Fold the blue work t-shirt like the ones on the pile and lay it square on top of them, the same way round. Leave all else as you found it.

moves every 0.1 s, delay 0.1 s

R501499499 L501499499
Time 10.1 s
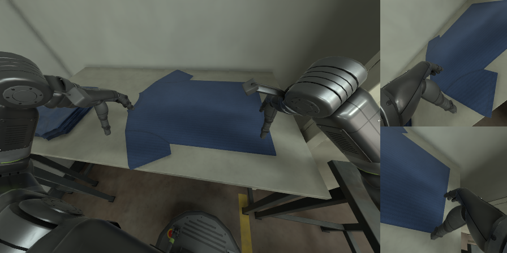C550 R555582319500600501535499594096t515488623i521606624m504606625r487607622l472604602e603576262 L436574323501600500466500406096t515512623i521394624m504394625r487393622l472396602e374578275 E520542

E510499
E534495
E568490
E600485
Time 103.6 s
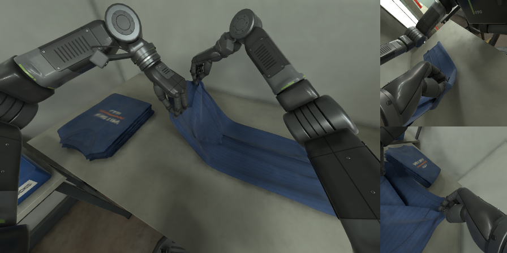C548 R507564371487599506411485542000t514557617i522553625m502558626r488550621l472552609e569552299 L484563324500600499409500542000t514449619i521441626m503445624r487450622l473447610e402536297 E505538

R495475502502500504500e493484501 L494475502
R494475502502500504500 L495475502
R494476501502500504500 L495475502
R495476501501500504500 L494475502e503489498
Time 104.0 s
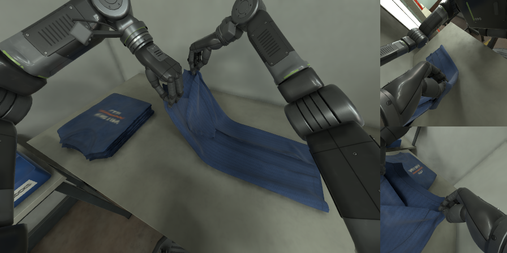C548 R504554373482598508412480542000t514557617i522553625m502558626r488550621l472552609e566546299 L482554325500600500409500542000t514449619i521441626m503445624r487450622l473447610e402533297 E505538

R495476501502500504500 L493475501e503488498
R496475501502500503500 L494475501e504488497
R496476501502500503500 L495475501
R497474501502500504500 L495475501500500500500
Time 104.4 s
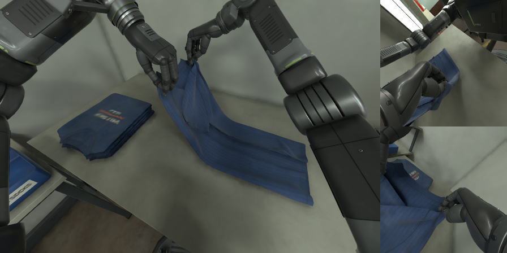C548 R501544374476597510413474541000t514557617i522553625m502558626r488550621l472552609e562539299 L479543326500600499409500542000t514449619i521441626m503445624r487450622l473447610e404527296 E505538

R496475501502500504500 L496475501
R496474501502501504500 L496475501
R496474500502500503500 L497474500
R497474500502500503500 L497475500
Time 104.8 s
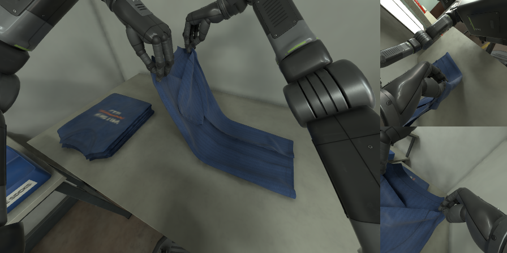C548 R499536375472595512414469541000t514557617i522553625m502558626r488550621l472552609e559534298 L477535327500600499409501542000t514449619i521441626m503445624r487450622l473447610e406524296 E505538

R498476499502500503500 L498477500e510486499
R499484499 L498484500
hold
R501498498500500501500
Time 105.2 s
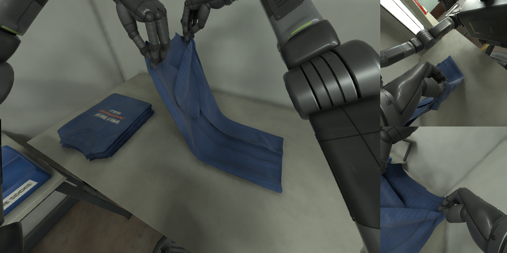C548 R498528376469594514415466540000t514557617i522553625m502558626r488550621l472552609e554527296 L476528327500600499409500542000t514449619i521441626m503445624r487450622l473447610e409519296 E505538

hold
hold
hold
hold
hold
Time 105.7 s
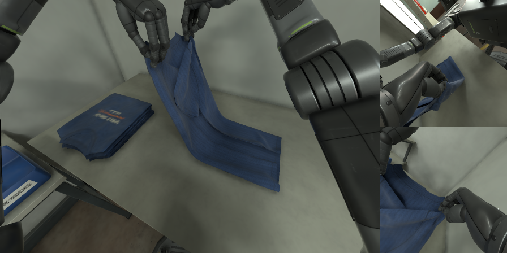C548 R498528376468594514415465540000t514557617i522553625m502558626r488550621l472552609e554527296 L476528327500600499409500542000t514449619i521441626m503445624r487450622l473447610e409519295 E505538

R502499497 L502499498
hold
hold
L502498499
hold
